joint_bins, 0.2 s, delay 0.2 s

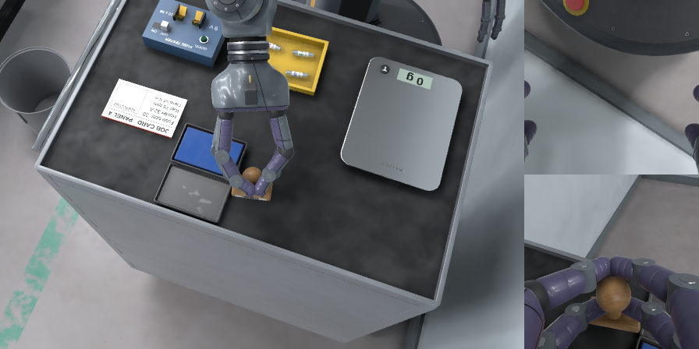R joints 48 120 -72 118 -145 20 -15, 525 -646 1039, 77 -32 -55, -38 -92 0, 0, tips 22 -8 175, 22 6 175, -22 16 175, -22 -13 175. L joints -44 12 -10 85 0 -34 3, 133 306 436, 9 0 -100, -97 21 -9, 151, tips 22 87 176, 22 -87 176, -22 -87 176, -22 87 176. Torso joints 705. Camera 770 -781 1821, -30 18 -94, 44 90 3

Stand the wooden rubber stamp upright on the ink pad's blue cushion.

136 142 117 136 122 130 134 0 128 128 128 128 128 128 128 128 128 128 128 128 128 128 128 128 128 128 128 255 128 128 128 128 128 128 128 128 128 128 128 128 128
